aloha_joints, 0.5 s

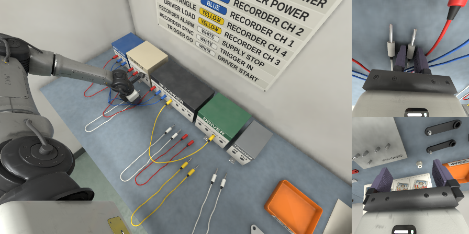R joints 8 83 -23 122 76 -81 35, 356 -446 957, 0 0 -100, 0 100 0, 94. L joints 32 89 -73 108 -113 40 29, 342 537 836, 21 0 -98, 2 -100 0, 22. Torso joints 381. Base. Head 50 62. Camera 202 49 1511, 30 36 -88, 77 -64 0
[0.557, 1.561, -1.277, 1.877, -1.967, 0.705, 0.515, 0.24, 0.141, 1.457, -0.404, 2.134, 1.333, -1.413, 0.612, 1.00, 0.381, 0.000, 0.000, 0.000, 0.871, 1.081]

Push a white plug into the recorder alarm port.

[0.557, 1.561, -1.278, 1.877, -1.968, 0.704, 0.514, 0.00, 0.141, 1.457, -0.404, 2.134, 1.333, -1.413, 0.612, 1.00, 0.381, 0.000, 0.000, 0.000, 0.871, 1.081]
